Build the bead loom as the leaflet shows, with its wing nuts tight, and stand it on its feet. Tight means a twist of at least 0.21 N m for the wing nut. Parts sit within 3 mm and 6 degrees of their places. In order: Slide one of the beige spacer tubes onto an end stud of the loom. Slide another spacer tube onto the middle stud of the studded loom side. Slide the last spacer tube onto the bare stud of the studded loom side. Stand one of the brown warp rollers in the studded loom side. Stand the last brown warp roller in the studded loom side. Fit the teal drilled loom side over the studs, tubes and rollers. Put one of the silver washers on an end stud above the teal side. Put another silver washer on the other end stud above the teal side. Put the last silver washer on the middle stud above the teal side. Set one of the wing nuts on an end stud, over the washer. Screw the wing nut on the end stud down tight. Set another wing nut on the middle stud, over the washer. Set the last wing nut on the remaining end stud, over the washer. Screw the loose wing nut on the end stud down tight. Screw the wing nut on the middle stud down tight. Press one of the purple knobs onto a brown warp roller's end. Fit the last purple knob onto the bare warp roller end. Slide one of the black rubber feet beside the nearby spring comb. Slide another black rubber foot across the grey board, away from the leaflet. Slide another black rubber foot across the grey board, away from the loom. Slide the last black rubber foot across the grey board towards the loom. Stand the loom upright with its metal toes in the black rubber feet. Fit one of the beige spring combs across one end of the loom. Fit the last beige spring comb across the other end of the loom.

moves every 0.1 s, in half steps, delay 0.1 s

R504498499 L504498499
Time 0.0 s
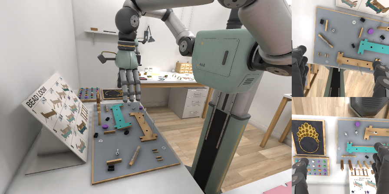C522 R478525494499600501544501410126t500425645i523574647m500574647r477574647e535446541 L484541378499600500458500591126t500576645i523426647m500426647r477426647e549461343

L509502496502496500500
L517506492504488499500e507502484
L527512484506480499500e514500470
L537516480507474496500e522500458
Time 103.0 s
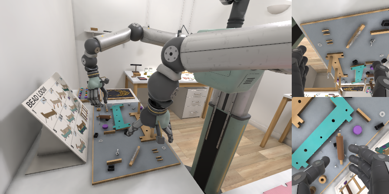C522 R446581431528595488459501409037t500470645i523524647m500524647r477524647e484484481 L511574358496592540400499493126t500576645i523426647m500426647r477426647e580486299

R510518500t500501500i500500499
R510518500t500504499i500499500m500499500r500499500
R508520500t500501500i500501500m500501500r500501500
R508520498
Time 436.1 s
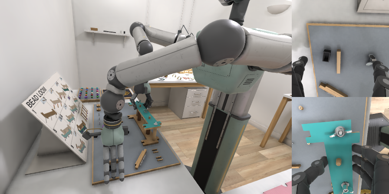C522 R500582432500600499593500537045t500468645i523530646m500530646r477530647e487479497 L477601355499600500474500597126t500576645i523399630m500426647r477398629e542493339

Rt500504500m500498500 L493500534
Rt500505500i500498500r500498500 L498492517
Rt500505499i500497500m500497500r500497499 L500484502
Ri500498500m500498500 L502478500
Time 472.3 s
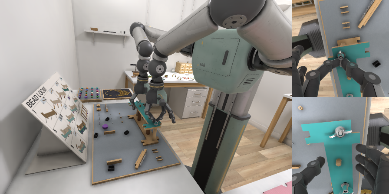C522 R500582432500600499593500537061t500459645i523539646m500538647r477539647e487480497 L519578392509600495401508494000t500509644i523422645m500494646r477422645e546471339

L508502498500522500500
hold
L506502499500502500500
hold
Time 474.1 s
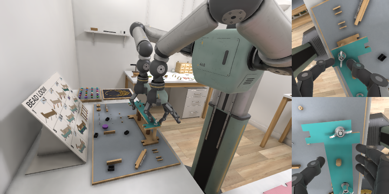C522 R500582432500600499593500537061t500459645i523539646m500538647r477539647e487479497 L520579392508599494401508511023t500521645i523400631m500481647r477398630e546470340

L504496499r500499499
L503490497r500499499
L503482497500498500500i500498498
L503476495503492503500i500497497r500498498
L502476491503486505500
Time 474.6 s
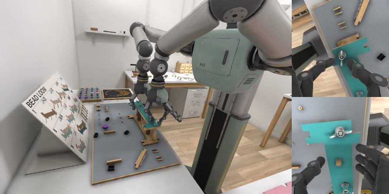C522 R500582432500600499593500537061t500459645i523539646m500538647r477539647e487479497 L520577392508600494401508510023t500521645i523400631m500481647r477399631e547468339

L501478487504480507500
L499480488504476509500
L502484489504478509500r500497497
L503488493504484507500
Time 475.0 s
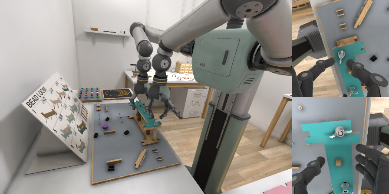C522 R500582432500600499593500537061t500459645i523539646m500538647r477539647e487479497 L519572389502600498400502494023t500521645i523400631m500481647r477400631e551467332

L503494497503492503500
hold
hold
hold
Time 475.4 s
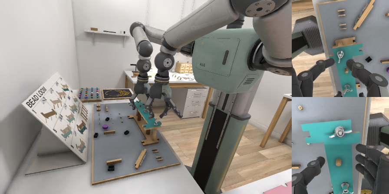C522 R500582432500600499593500537061t500459645i523539646m500538647r477539647e487479497 L519571389500600499401500489023t500521645i523400631m500481647r477399631e552467331

hold
Lt500508503i500501501m500492503r500501501
Lt500525506i500510507m500475505r500510507
L502498500t500540504i500515511m500462503r500516511
Lt500546498i500520512m500454497r500520512
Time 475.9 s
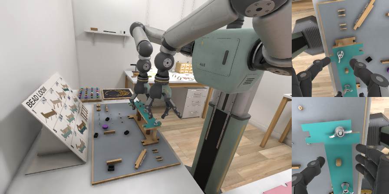C522 R500582432500600499593500537061t500459645i523539646m500538647r477539647e487479497 L519571389500600499401500489063t500540650i523408637m500459652r477408638e552467331

Li500518509r500518509
hold
Lt500511496
hold
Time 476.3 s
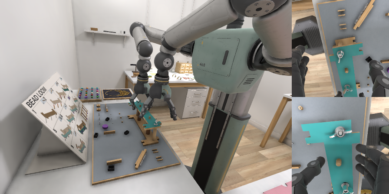C522 R500582432500600499593500537061t500459645i523539646m500538647r477539647e487479497 L519571389500600499401500489126t500571647i523425646m500428647r477425646e552467331

L504498499500496500500t500502498i500503500m500501499r500503500
L504498499500482500500t500497499i500506500m500504499r500506500
L502500500500466500500t500493500i500509500m500508500r500508500
L502500500500448502500t500490500i500510500m500509500r500509500e497508497
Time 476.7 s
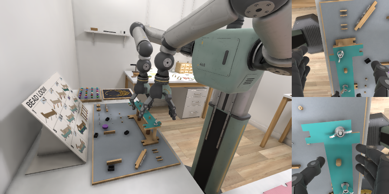C522 R500582432500600499593500537061t500459645i523539646m500538647r477539647e487479497 L519571389500600499402500480124t500572645i523430647m500430647r477430647e552467330

L502500500500432502500t500489500i500510500m500510500r500510500e499510496
L504500499500424500500t500491500i500510500m500511500r500511500
L504500501500422500500t500493500i500511500m500511500r500511500
L502500502500424500500t500494500i500511500m500511500r500511500e498506500
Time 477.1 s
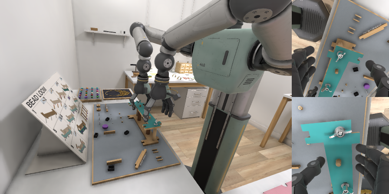C522 R500582432500600499593500537061t500459645i523539646m500538647r477539647e487480497 L520571389500600499429500429098t500560646i523444647m500445647r477444647e552470329

L502500500500424500500t500494499i500511500m500511500r500511500e499490506
L502498500500424500500t500493499i500511500m500512500r500512500e498494502
L502500500500424500500t500492499i500512500m500512500r500512500e497508497
L504502499500422500500t500491500i500512500m500512500r500512500e499516494
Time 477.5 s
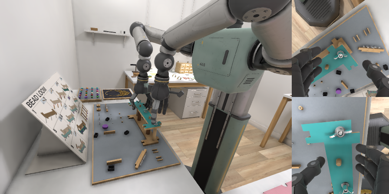C522 R500582432500600499593500537061t500459645i523539646m500538647r477539647e487479497 L519572389501600499479500402077t500553645i523458647m500458647r477458647e552470330

L503500497500424500500t500490500i500512500m500512500r500512500e502496502
L502500500500424500500t500490500i500512500m500512500r500512500e501490504
L502500500500422502500t500490500i500512500m500512500r500512500e498502500
L504502501500422500500t500490500i500512500m500512500r500512500
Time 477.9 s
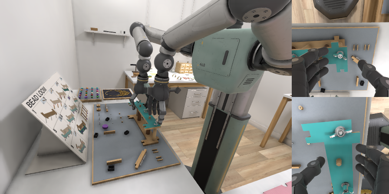C522 R500582432500600499593500537061t500459645i523539646m500538647r477539647e487479497 L519572389500600500536500407053t500542645i523472647m500472647r477472647e552470330

L504500499500422500500t500489500i500512500m500512500r500512500e500504500
L502500500500424500500t500488500i500511500m500507500r500511500e503490503
L502498500500424500500t500488500i500505500m500506500r500505500e500498500
L504498499500422500500t500488500i500504500m500504500r500504500e499510494
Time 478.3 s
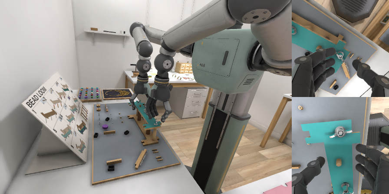C522 R500583432500600499593500537061t500459645i523539646m500538647r477539647e487480497 L519572389501600500577499436032t500532645i523483647m500482647r477483647e552470330

L504500499500426502500t500488500e498516492
L502500500500440502500t500496500e499514494
L502500500500456500500t500493497i500505498m500505498r500505498
L502502500500478500500t500498500i500501500m500501500r500501500
